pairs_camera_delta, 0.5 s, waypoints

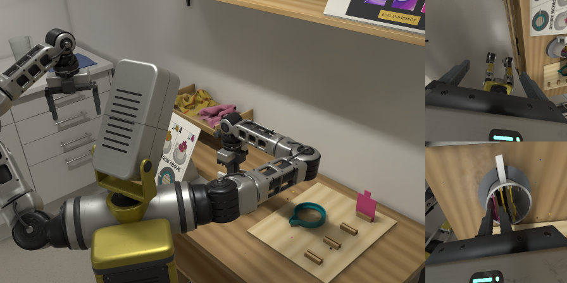R 72 122 1578, 5 86 50, 67 -41 62, 15. L -388 -83 1307, 6 86 50, 98 -14 13, 110. Base. Camera 1026, -6 -86 -50

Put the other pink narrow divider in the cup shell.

R: position x=+4 y=-14 z=-10 rotation rx=-0.2 ry=+0.2 rz=+0.2 grip=-5 | L: position x=-1 y=-1 z=+0
